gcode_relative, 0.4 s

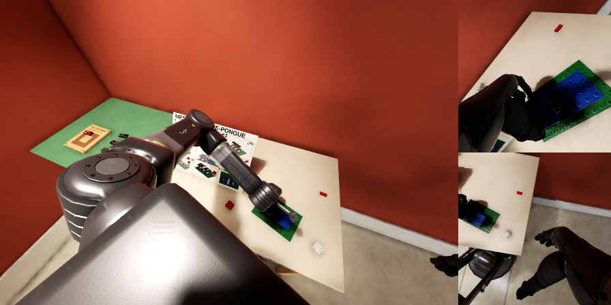R 333 -330 308, -57 29 -77, 81 8 -57, 96, tips 15 -12 123, 21 106 124, 4 106 125, -13 107 122, -28 104 102. L 337 64 71, -11 -2 -99, -99 1 11, 24, tips 16 -20 107, 17 -72 108, 6 -45 63, -10 -43 56, -22 -42 51. Base. Head 40 52. Camera 49 46 722, 47 40 -79, 64 -77 0

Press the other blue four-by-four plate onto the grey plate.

T2 G91 G1 X0.0 Y0.0 Z-3.5 A0.0 B0.0 C0.0 S8.7
